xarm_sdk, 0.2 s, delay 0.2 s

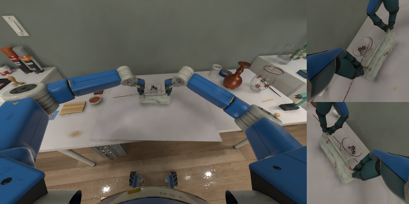R 641 -97 116, 0 0 -100, 95 32 0, 0, tips 14 38 125, 21 50 126, 3 51 126. L 645 82 114, 0 0 -100, -93 36 0, 0, tips 16 -38 125, 22 -52 126, 5 -51 125. Base. Head 0 48. Camera 133 0 589, 67 0 -74, 0 -100 0
right.set_servo_cartesian([640.9, -97.1, 115.7, 180.0, -0.2, 108.8])
right.set_gripper_position(0)
right.move_thumb(14.0, 38.4, 125.2)
right.move_index(20.7, 50.1, 125.6)
right.move_middle(3.5, 50.7, 125.5)
left.set_servo_cartesian([644.6, 82.2, 114.4, -179.8, -0.2, -111.0])
left.set_gripper_position(0)
left.move_thumb(16.1, -38.1, 124.7)
left.move_index(22.1, -51.9, 126.0)
left.move_middle(4.7, -50.8, 124.8)
base.move(0.0, 0.0, 0.0)
head.move(0.1, 47.9)

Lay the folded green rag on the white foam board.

right.set_servo_cartesian([631.7, -96.7, 105.5, 180.0, -0.1, 108.9])
right.move_thumb(16.2, 54.6, 119.9)
right.move_index(19.7, 39.1, 121.5)
right.move_middle(4.1, 46.5, 123.4)
left.set_servo_cartesian([636.3, 83.3, 104.0, -179.7, -0.2, -111.0])
left.move_thumb(16.6, -53.8, 119.2)
left.move_index(20.3, -40.7, 121.6)
left.move_middle(4.5, -47.9, 123.2)
base.move(0.0, 0.2, 0.0)
